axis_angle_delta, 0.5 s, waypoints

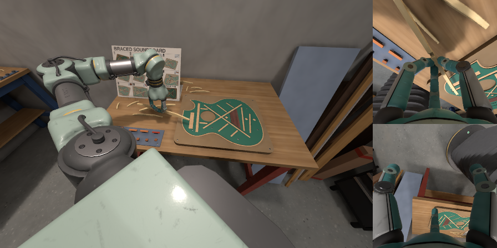R 332 -299 220, 0 0 -100, -35 94 0, 142, tips 0 -82 147, 71 41 147, -71 41 147. L 320 484 82, -2 0 -100, 91 41 -2, 5, tips 0 14 148, 7 -5 146, -7 -5 145. Base. Head 45 50. Camera 78 56 531, 45 45 -77, 71 -71 0

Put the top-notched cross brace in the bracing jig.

right position: 0.0 0.0 0.0; rotation: 0.99 -0.12 -0.07 0.1; index: 0.0 0.0 0.0; middle: 0.0 0.0 0.0
left position: 14.0 -15.6 0.0; rotation: -0.03 0.11 -0.99 18.3; gripper: 0.0; thumb: 0.0 -1.2 -0.5; index: -0.3 0.9 -0.3; middle: 0.2 0.9 -0.3
base: 0.0 0.0 0.0
